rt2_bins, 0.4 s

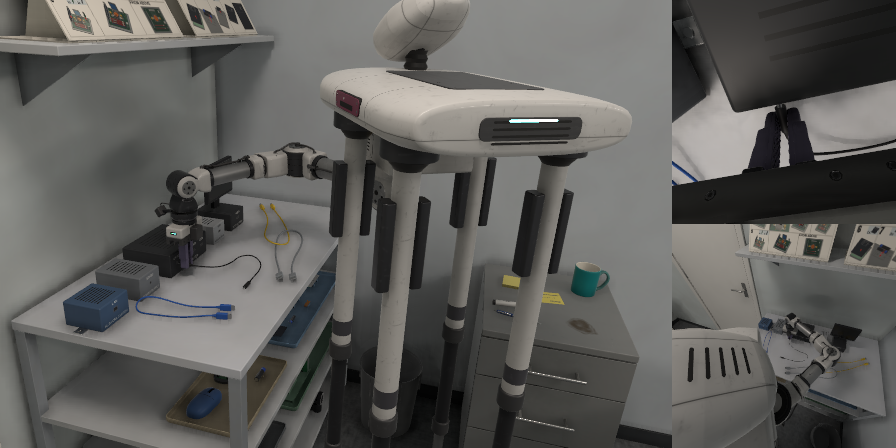R 434 508 43, 0 1 -100, 85 -53 0, 10. Base. Camera -950 537 686, 89 -29 -36, -30 -95 4

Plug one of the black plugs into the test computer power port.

0 131 132 128 128 128 128 255 128 128 128
